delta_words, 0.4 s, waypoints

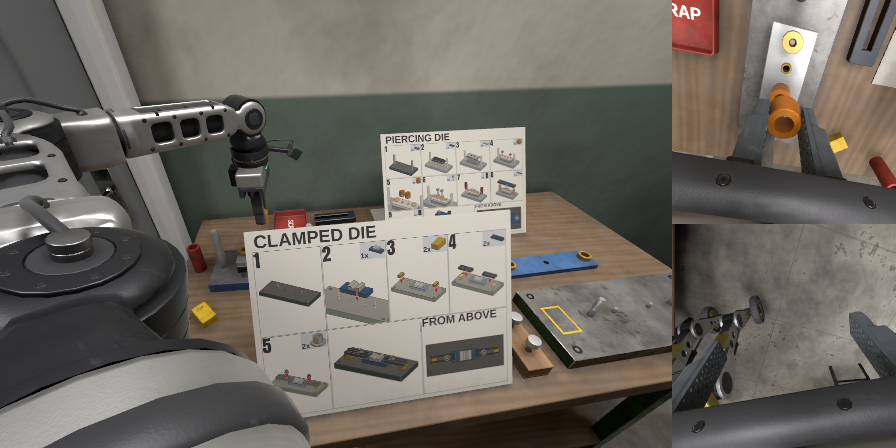R 493 151 -286, 0 100 0, 62 0 -79, 110. L -162 351 528, 0 100 1, 10 0 -100, 26. Base. Head 52 36. Camera 521, 0 58 81, 100 0 0

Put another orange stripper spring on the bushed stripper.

L right 12 down 40 away 2 close 25 B500500500 E500500
